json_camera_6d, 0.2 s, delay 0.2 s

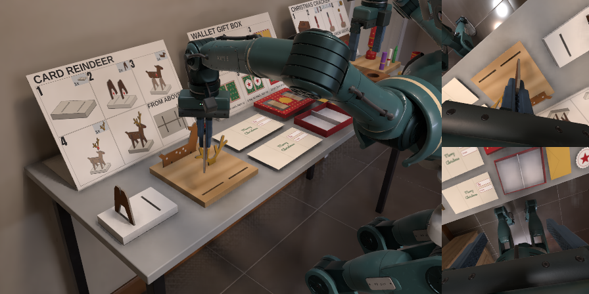R 389 -259 1087, -1 86 52, 76 -33 56, 110. L -37 -13 935, -1 86 52, -100 -3 4, 3. Base. Camera 615, 1 -86 -52
{"right": {"position": [0.389, -0.259, 1.087], "rotation": [-0.651, -0.398, 0.646, 0.759, -0.330, 0.561], "gripper": 0.110}, "left": {"position": [-0.037, -0.013, 0.935], "rotation": [-0.056, 0.517, -0.854, -0.998, -0.034, 0.044], "gripper": 0.003}, "base": [0.000, 0.000, 0.000]}

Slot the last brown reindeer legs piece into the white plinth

{"right": {"position": [0.389, -0.259, 1.087], "rotation": [-0.651, -0.398, 0.647, 0.759, -0.330, 0.561], "gripper": 0.110}, "left": {"position": [-0.082, 0.002, 0.910], "rotation": [0.231, 0.499, -0.835, -0.973, 0.111, -0.203], "gripper": 0.000}, "base": [0.000, 0.000, 0.000]}
